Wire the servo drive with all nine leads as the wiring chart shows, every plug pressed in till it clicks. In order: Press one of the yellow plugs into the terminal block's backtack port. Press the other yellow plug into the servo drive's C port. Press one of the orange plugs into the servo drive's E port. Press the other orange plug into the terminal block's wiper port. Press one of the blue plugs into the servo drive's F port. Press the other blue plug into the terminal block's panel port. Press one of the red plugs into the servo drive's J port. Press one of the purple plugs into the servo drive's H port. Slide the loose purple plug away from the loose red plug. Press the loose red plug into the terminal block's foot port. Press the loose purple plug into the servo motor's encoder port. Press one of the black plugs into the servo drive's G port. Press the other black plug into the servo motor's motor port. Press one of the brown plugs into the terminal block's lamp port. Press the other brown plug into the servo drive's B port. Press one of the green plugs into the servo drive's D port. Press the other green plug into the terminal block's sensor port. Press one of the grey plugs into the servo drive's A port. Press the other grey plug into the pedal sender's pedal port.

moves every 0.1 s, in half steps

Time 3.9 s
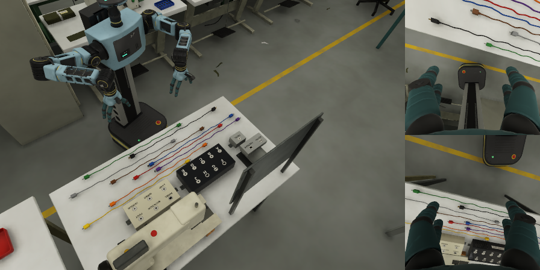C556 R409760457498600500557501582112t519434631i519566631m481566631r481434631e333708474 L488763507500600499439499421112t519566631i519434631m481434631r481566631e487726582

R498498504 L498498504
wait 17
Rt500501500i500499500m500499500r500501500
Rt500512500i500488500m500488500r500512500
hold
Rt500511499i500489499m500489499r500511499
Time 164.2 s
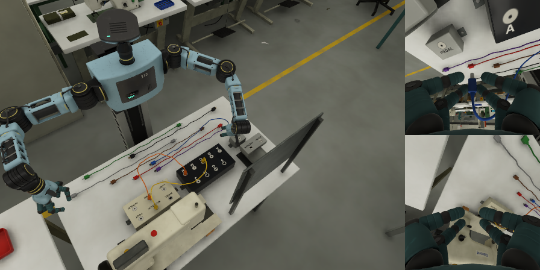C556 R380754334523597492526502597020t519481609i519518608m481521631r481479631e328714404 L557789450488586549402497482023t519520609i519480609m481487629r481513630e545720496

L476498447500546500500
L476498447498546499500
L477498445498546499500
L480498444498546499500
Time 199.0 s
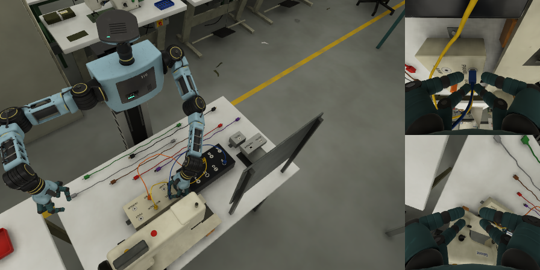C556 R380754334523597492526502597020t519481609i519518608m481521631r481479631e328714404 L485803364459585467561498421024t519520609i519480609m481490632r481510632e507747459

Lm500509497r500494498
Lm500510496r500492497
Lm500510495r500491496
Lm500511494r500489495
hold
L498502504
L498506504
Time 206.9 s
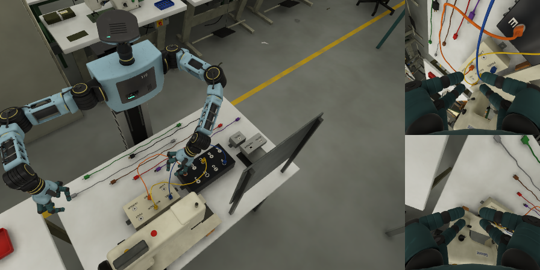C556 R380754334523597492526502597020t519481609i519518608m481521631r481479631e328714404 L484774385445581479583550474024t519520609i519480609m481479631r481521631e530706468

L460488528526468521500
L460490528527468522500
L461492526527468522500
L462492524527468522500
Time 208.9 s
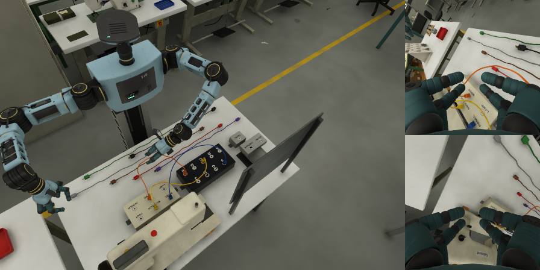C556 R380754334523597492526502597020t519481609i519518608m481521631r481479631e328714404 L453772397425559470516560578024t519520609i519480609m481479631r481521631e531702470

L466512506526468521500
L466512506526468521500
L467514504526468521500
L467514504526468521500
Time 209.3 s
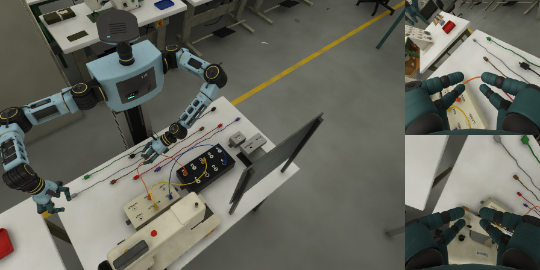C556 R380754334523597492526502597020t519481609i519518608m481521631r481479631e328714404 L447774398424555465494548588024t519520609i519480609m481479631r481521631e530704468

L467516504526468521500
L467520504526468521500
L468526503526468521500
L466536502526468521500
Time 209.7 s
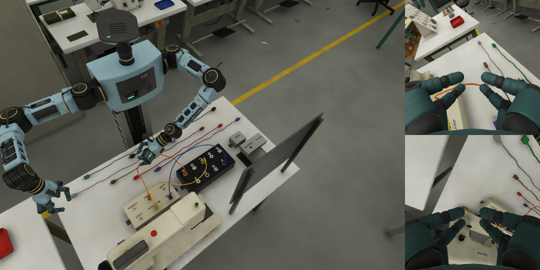C556 R380754334523597492526502597020t519481609i519518608m481521631r481479631e328714403 L441777397425552459472532591024t519520609i519480609m481479631r481521631e529709466

L466550502526468521500
L469564501526468519500
L470574497526468519500
L474582494525470518500
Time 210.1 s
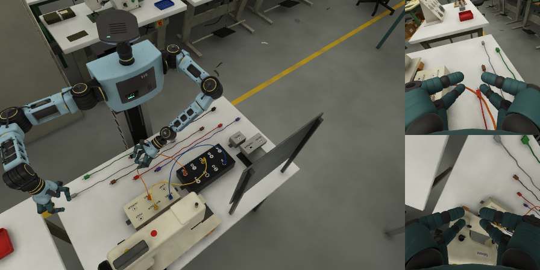C556 R380754334523597492526502597020t519481609i519518608m481521631r481479631e328714403 L436787397427550453453514587024t519520609i519480609m481479631r481521631e527720464

L480590495521474516500
L487594494515480511500
L490596493
L492592494
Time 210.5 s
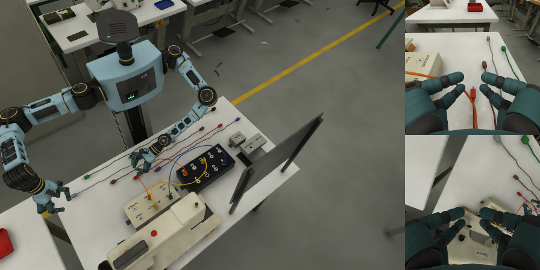C556 R380754334523597492526502597020t519481609i519518608m481521631r481479631e328714403 L433802395429549450443501582024t519520609i519480609m481479631r481521631e523736465

L495582497
L496562500
L499536502
hold
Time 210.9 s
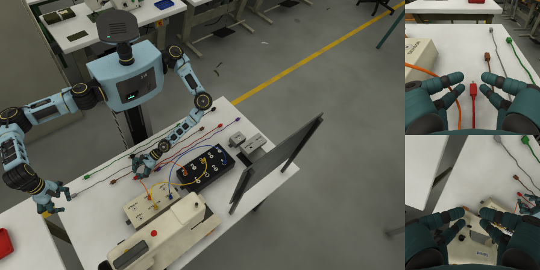C556 R380754334523597492526502597020t519481609i519518608m481521631r481479631e328714403 L432813394429549449442501581024t519520609i519480609m481478631r481521631e519746466

hold
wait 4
L499500502
L500500500
hold
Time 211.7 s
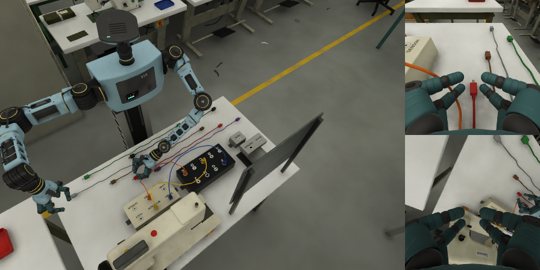C556 R380754334523597492526502597020t519481609i519518608m481521631r481479631e328714403 L432814394430549449442501581024t519520609i519480609m481478631r481521631e518746466

hold
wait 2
L497502505
L495504506
L493508506
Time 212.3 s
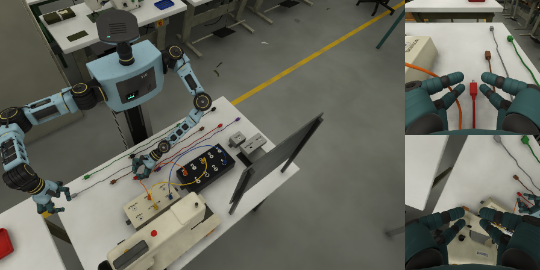C556 R380754334523597492526502597020t519481609i519518608m481521631r481479631e328714403 L432815394430549449442501581024t519520609i519480609m481478631r481521631e518747466

L496510505
L497512505
L498512504
L498512504
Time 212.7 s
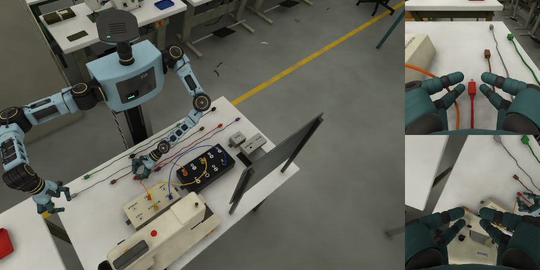C556 R380754334523597492526502597020t519481609i519518608m481521631r481479631e328714403 L431817395430549449442501581024t519520609i519480609m481478631r481521631e517749467

L498514504
L499514502
L499514502
L501510503
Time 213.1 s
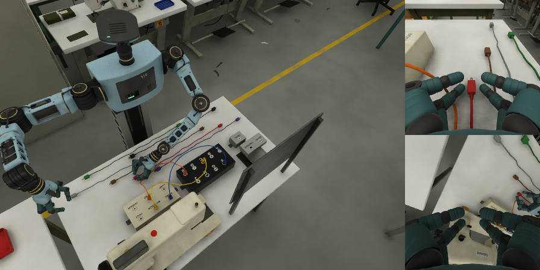C556 R380754334523597492526502597020t519481609i519518608m481521631r481479631e328714403 L431819394429549449442501581024t519520609i519480609m481478631r481521631e516750467

L501506503
hold
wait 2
L503500504
L505500503
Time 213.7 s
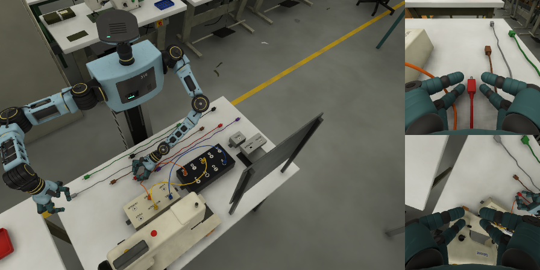C556 R380754334523597492526502597020t519481609i519518608m481521631r481479631e328714403 L431820395430549449442501581024t519520609i519480609m481478631r481521631e516751467

hold
L503500504
hold
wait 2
Lm500510499
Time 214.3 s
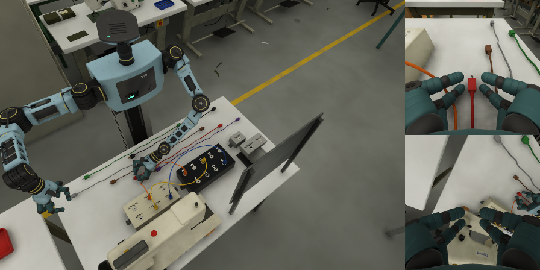C556 R380754334523597492526502597020t519481609i519518608m481521631r481479631e328714403 L431820395430549449442501581024t519520609i519480609m481478631r481521631e516751468

Lm500516494r500496500
Lm500516494r500488498
Lm500516493r500488498
Lm500515492
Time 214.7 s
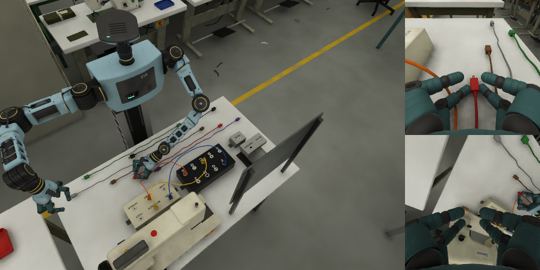C556 R380754334523597492526502597020t519481609i519518608m481521631r481479631e328714403 L431820395430549449442501581024t519520609i519480609m481491627r481518631e516751468

Lm500515492
Lm500513493r500489497
hold
Lm500511494r500488496
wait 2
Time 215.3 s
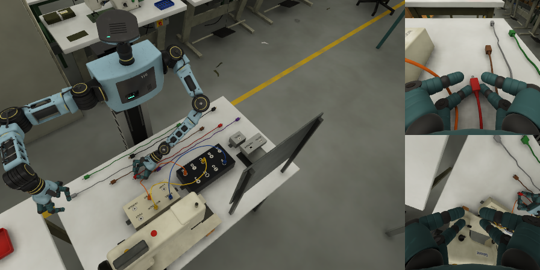C556 R380754334523597492526502597020t519481609i519518608m481521631r481479631e328714403 L431820395430549449442501581024t519520609i519480609m481493626r481519632e516751468

Lm500493498r500503500
Lr500504500
Lm500493498r500505500
Lm500491500r500506501
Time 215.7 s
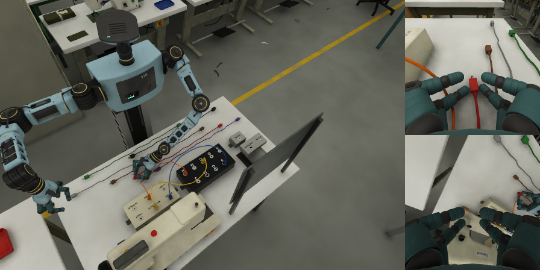C556 R380754334523597492526502597020t519481609i519518608m481521631r481479631e328714403 L431820395430549449442501581024t519520609i519480609m481486624r481521631e516751468

Lm500489502r500506501
Lm500492502
Lm500496502r500504502
Lr500501502
Lr500499502
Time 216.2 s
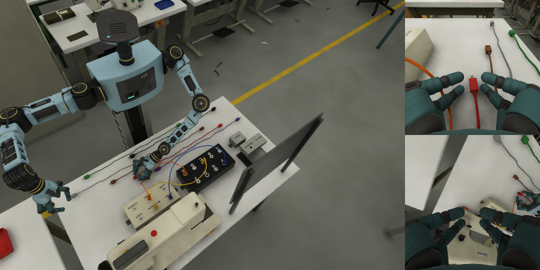C556 R380754334523597492526502597020t519481609i519518608m481521631r481479631e328714403 L431820395429549449442501581024t519520609i519480609m481477627r481523633e516751468

Lr500497501
Lr500496500
Lr500495499
Lr500495497
Lr500497497
L502500501500496500500r500499497
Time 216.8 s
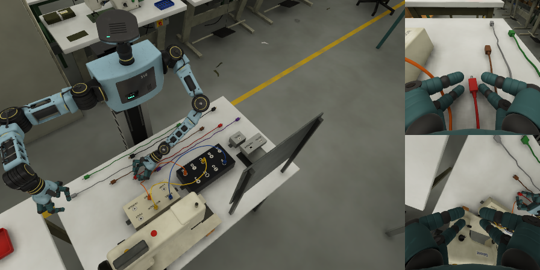C556 R380754334523597492526502597020t519481609i519518608m481521631r481479631e328714403 L431820395429549449442501581024t519520609i519480609m481477627r481519631e516751468

L500498504500492500500r500501498
L497498505500488500500r500503500
L497498505498486499500m500500501r500503501
L497498505498488499500m500500502
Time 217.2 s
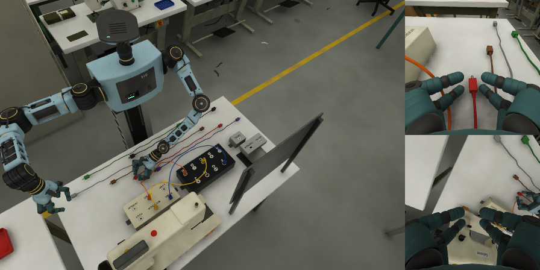C556 R380754334523597492526502597020t519481609i519518608m481521631r481479631e328714403 L431820395432550446438501578024t519520609i519480609m481477627r481521630e516753470

Lm500501503r500502501
hold
Lm500500502
hold
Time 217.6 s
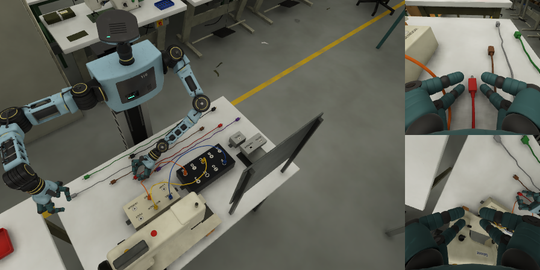C556 R380754334523597492526502597020t519481609i519518608m481521631r481479631e328714403 L431820395434549443435501576024t519520609i519480609m481477631r481522631e516755471

hold
Lm500500501
hold
L499496502
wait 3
L501500503m500507500r500492500
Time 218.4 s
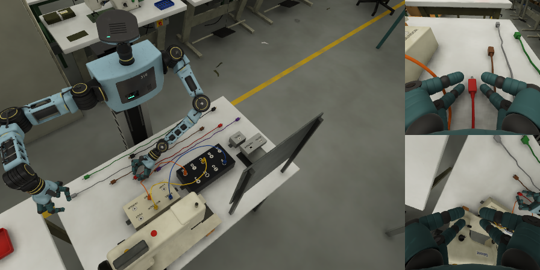C556 R380754334523597492526502597020t519481609i519518608m481521631r481479631e328714403 L431820395434549443435501576024t519520609i519480609m481478631r481522631e516755471

Lm500516495r500484495
Lm500516494r500484494
Lm500516493r500484493
Lm500516493r500484493
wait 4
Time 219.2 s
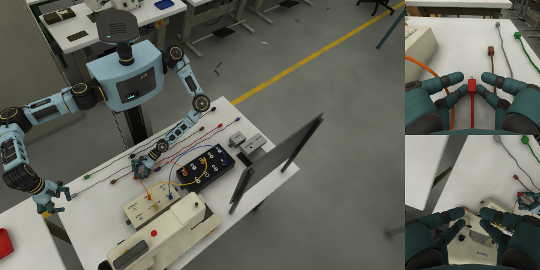C556 R380754334523597492526502597020t519481609i519518608m481521631r481479631e328714403 L431820395434549443435501576024t519520609i519480609m481486629r481513629e516755471

L497486507
L492476512
L486472525
L480476539e510508520
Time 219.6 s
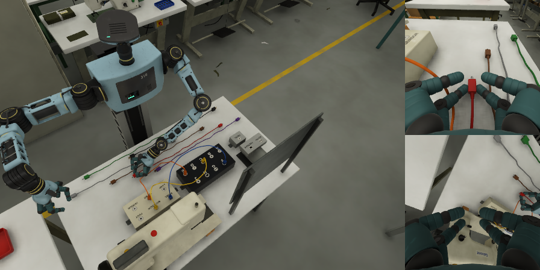C556 R380754334523597492526502597020t519481609i519518608m481521631r481479631e328714403 L429817397434550443435501576024t519520609i519480609m481486629r481513629e518754471

L476480561
L474484579
L483484587
L495482586
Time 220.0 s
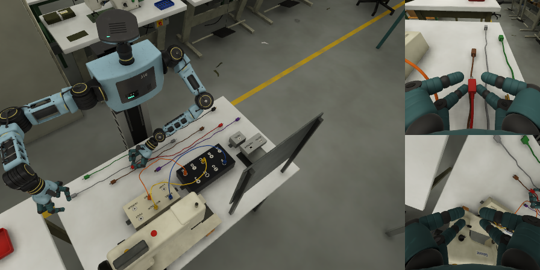C556 R380754334523597492526502597020t519481609i519518608m481521631r481479631e328714403 L426814409435550443435501576024t519520609i519480609m481486629r481513629e520757479

L513476586
L531472585e548490562
L544466576
L552462564
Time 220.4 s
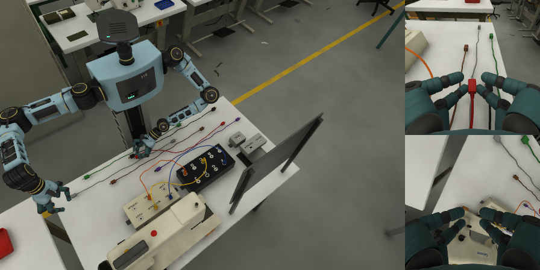C556 R380754334523597492526502597020t519481609i519518608m481521631r481479631e328714403 L431809423435550443435501576024t519520609i519480609m481486629r481513629e528757490

L555458552
L559454543
L558454536
L554454530
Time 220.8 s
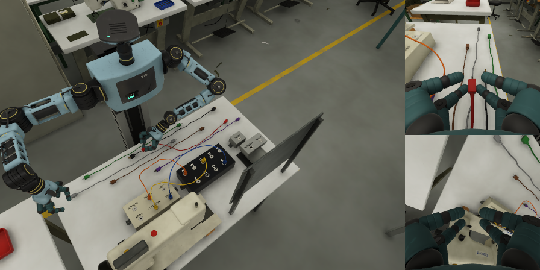C556 R380754334524597492526502597020t519481609i519518608m481521631r481479631e328714403 L441802429435550443435501576024t519520609i519480609m481486629r481513629e536749498

L545460521
L534468516
L521480508
L511490505
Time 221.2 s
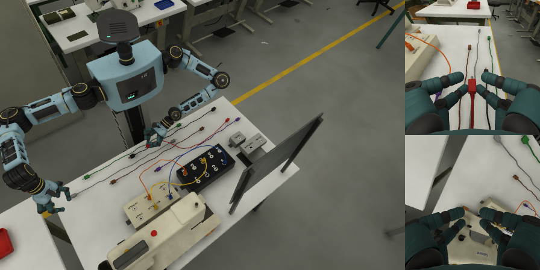C556 R380754334523597492526502597020t519481609i519518608m481521631r481479631e328714403 L446797432434549443435501576024t519520609i519480609m481486629r481513629e541742503

hold
hold
hold
hold
L507488499496504498500
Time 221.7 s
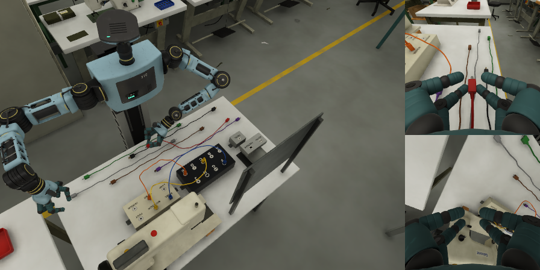C556 R380754334523597492526502597020t519481609i519518608m481521631r481479631e328714403 L446797432434549443435501576024t519520609i519480609m481486629r481513629e541742503

L513474495494508495500
L524454491489516490500e521424470
L531438486485522484500
L539428483482526481500
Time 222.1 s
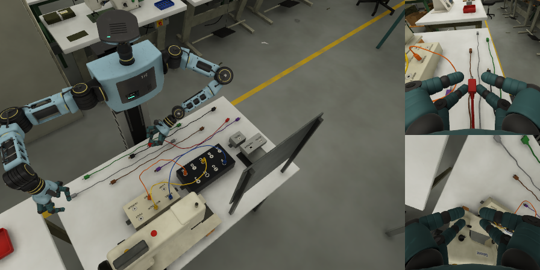C556 R380754334523597492526502597020t519481609i519518608m481521631r481479631e328715403 L449791430432549445441508580024t519520609i519480609m481486629r481513629e544732500

L542426480480530477500
L545430479478532476500
L546440477478532476500
L549452476478532476500
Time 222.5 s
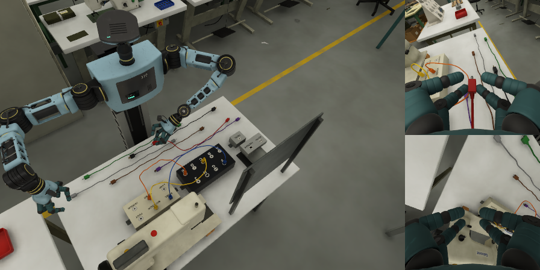C556 R380754334523597492526502597020t519481609i519518608m481521631r481479631e328715403 L457779427430552451458525587024t519520609i519480609m481486629r481513629e545711495

L548462478478532476500
L547472480478532476500
L544476481478532476500
L543480483478532476500
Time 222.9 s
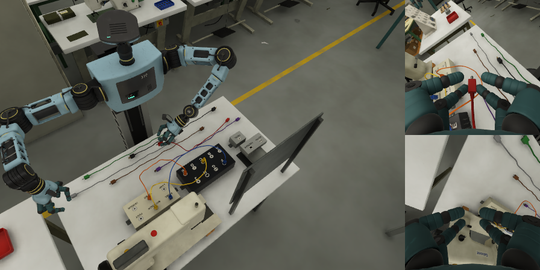C556 R380754334523597492526502597020t519481609i519518608m481521631r481479631e328715403 L465774422429556458481543588024t519520609i519480609m481486629r481513629e542698494

L543482485478532476500
L544484485478532476500
L544484487478532476500
L544484487476532476500
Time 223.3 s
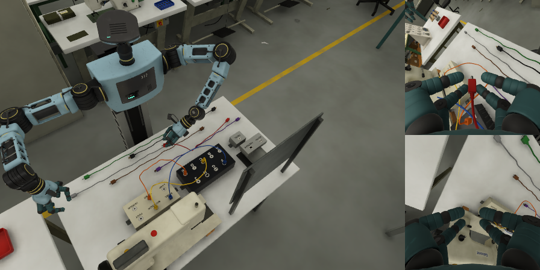C556 R380754334523597492526502597020t519481609i519518608m481521631r481479631e328715403 L472771420429560463503555584024t519520609i519480609m481486629r481513629e540691493

L544486487476532476500
L544488485478532476500
L544490485478532476500e501498498
L545490488478532476500
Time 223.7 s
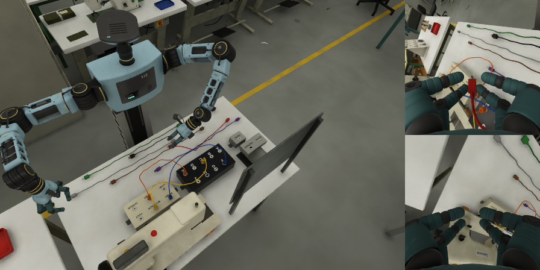C556 R380754334523597492526502597020t519481609i519518608m481521631r481479631e328714403 L480769417431565468526563573024t519520609i519480609m481486629r481513629e539689493

L545492488478532476500e508514506
L547494489478532476500
L547496489478532476500e510524507
L547496489476532476500
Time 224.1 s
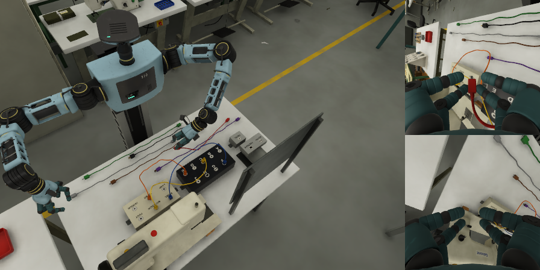C556 R380754334523597492526502597020t519481609i519518608m481521631r481479631e328714403 L488769415434570472547567557024t519520609i519480609m481486629r481513629e541691494

L547496489476532476500e512528508
L547498489478532476500
L549498490477532478500e509524504
L551500491477532478500
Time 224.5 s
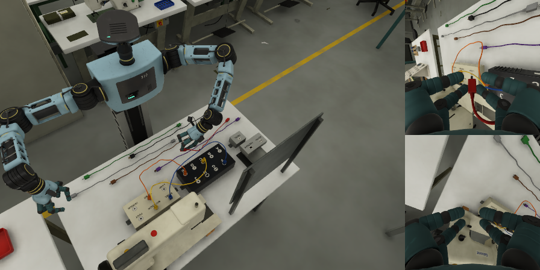C556 R380754334523597492526502597020t519481609i519518608m481521631r481479631e328714403 L496769412439575474565566538024t519520609i519480609m481486629r481513629e542695495

L553500491478532476500
L554500494476530476500
L554500494476530476500
L554502494476532476500
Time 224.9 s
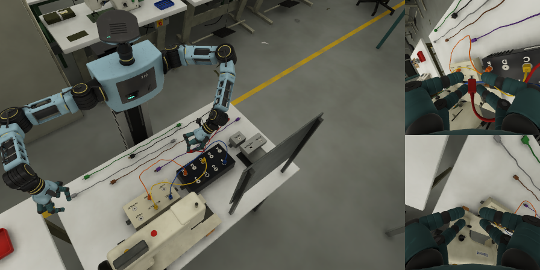C556 R380754334523597492526502597020t519481609i519518608m481521631r481479631e328714403 L505769411445579474579560516024t519520609i519480609m481486629r481513629e543697496

L555504495478532476500
L555504495478532476500
L555504495478532476500
L554504494478532476500
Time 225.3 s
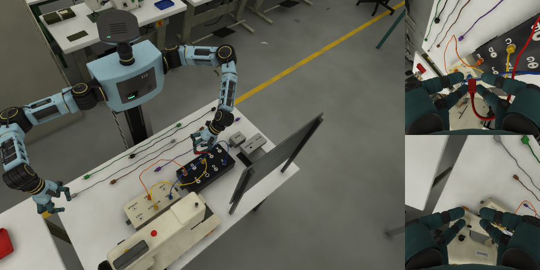C556 R380754334523597492526502597020t519481609i519518608m481521631r481479631e328714403 L514770409450583474587550493024t519520609i519480609m481486629r481513629e543698496

L553506496478532476500
L553506496476530476500
L553506496476530476500
L553508496476530476500
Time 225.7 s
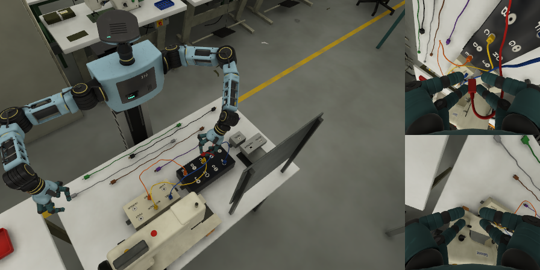C556 R380754334523597492526502597020t519481609i519518608m481521631r481479631e328714404 L523771408457585471589535471024t519520609i519480609m481486629r481513629e544700497

L552510493478532476500
L552516493478532476500
L551524495478532476500
L552536498476532476500
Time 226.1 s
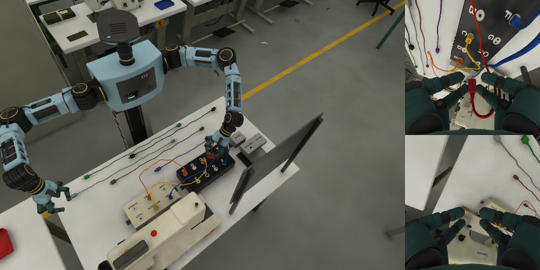C556 R380754334523597492526502597020t519481609i519518608m481521631r481479631e328714404 L532774406462587468585519451024t519520609i519480609m481486629r481513629e545703497

L550542497475530477500
L548544496477530478500
L542544495481526480500
L535536496484522482500
